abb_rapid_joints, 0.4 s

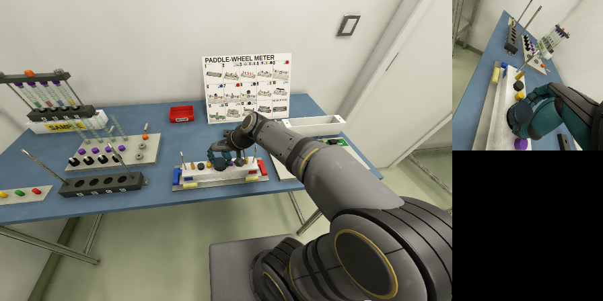R joints -28 -13 -19 124 31 46 -64, 389 126 71, 0 0 -100, 58 82 0, 40, tips 12 14 104, 20 67 105, 5 67 105. Torso joints 407. Base. Head -7 47. Camera 18 149 529, 68 -8 -73, -12 -99 0
MoveAbsJ [-28.2,-13.0,-19.4,123.7,31.0,46.0,-64.0], vmax, fine, tool0;
g_MoveTo 40.2;
Set_thumb [11.6,13.9,104.2];
Set_index [19.8,66.8,105.4];
Set_middle [4.9,66.6,105.2];
Set_torso [407.4];
Set_base [0.0,0.0,0.0];
Set_head [-6.8,47.1];

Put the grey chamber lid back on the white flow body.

MoveAbsJ [-28.2,-12.8,-19.5,124.1,31.3,45.5,-64.5], vmax, fine, tool0;
g_MoveTo 43.6;
Set_thumb [11.3,11.8,104.4];
Set_index [19.9,69.1,105.7];
Set_middle [5.2,69.0,105.0];
Set_base [0.0,-0.1,0.0];
